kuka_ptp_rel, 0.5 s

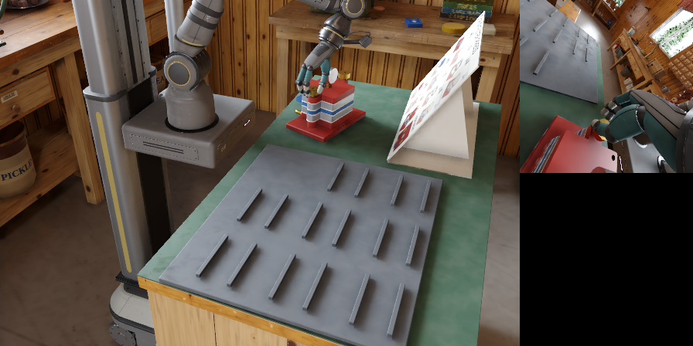R joints -5 17 17 94 -25 101 149, 397 37 124, 0 -1 -100, -56 -83 1, 19, tips 22 31 102, 18 63 106, 4 63 106. Torso joints 490. Base. Camera 728 -1112 657, -32 77 -55, 92 38 -1

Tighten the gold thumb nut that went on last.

PTP_REL {A1 0.06, A2 -0.01, A3 -0.03, A4 0.01, A5 -0.01, A6 -0.04, A7 -0.09}
GRIP(56.4)
SET_thumb({thumb_x -4.1, thumb_y -8.0, thumb_z -0.5})
